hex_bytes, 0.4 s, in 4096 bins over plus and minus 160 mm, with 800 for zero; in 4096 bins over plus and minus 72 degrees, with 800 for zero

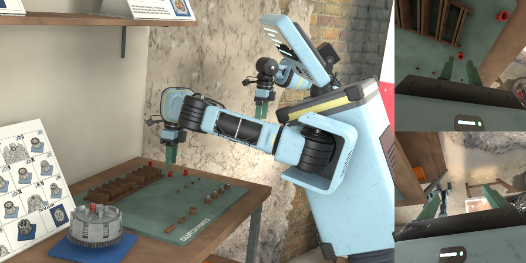R 292 411 2008, 0 100 0, 35 0 94, 100. L -46 534 1723, 0 100 0, 33 0 94, 30. Base. Camera 602, 2 24 97, 100 -9 0

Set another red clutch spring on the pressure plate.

80080080080080080016D809821838800800800B94800800800
